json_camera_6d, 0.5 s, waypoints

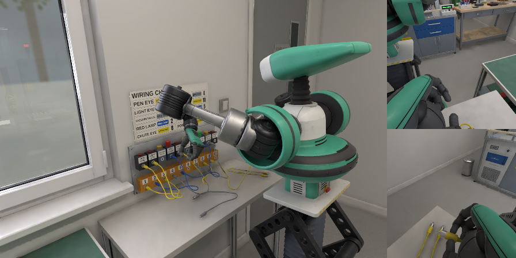R 349 176 1363, 23 68 70, 88 16 -45, 3, tips 17 33 107, 19 58 108, 7 45 64, -10 42 57, -22 42 52. L -38 127 999, -41 91 -5, -65 -26 71, 13, tips 18 -27 106, 17 -67 107, 7 -43 74, -10 -40 66, -21 -39 59. Base. Camera 666, -5 -96 -27
{"right": {"position": [0.349, 0.176, 1.363], "rotation": [0.414, -0.718, 0.560, 0.880, 0.157, -0.449], "gripper": 0.003, "thumb": [0.017, 0.033, 0.107], "index": [0.019, 0.058, 0.108], "middle": [0.007, 0.045, 0.064], "ring": [-0.010, 0.042, 0.057], "little": [-0.022, 0.042, 0.052]}, "left": {"position": [-0.038, 0.127, 0.999], "rotation": [-0.634, -0.326, -0.701, -0.654, -0.256, 0.712], "gripper": 0.013, "thumb": [0.018, -0.027, 0.106], "index": [0.017, -0.067, 0.107], "middle": [0.007, -0.043, 0.074], "ring": [-0.010, -0.040, 0.066], "little": [-0.021, -0.039, 0.059]}, "base": [0.000, 0.000, 0.000]}

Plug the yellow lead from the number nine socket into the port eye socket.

{"right": {"position": [0.290, 0.123, 1.379], "rotation": [-0.047, -0.730, 0.681, 0.993, 0.039, 0.109], "gripper": 0.000, "thumb": [0.017, 0.037, 0.105], "index": [0.019, 0.054, 0.106], "middle": [0.007, 0.045, 0.064], "ring": [-0.010, 0.042, 0.057], "little": [-0.021, 0.041, 0.052]}, "left": {"position": [-0.038, 0.127, 0.999], "rotation": [-0.634, -0.326, -0.701, -0.654, -0.256, 0.712], "gripper": 0.013, "thumb": [0.017, -0.027, 0.106], "index": [0.017, -0.066, 0.108], "middle": [0.007, -0.044, 0.073], "ring": [-0.010, -0.040, 0.066], "little": [-0.022, -0.040, 0.059]}, "base": [0.000, 0.000, 0.000]}
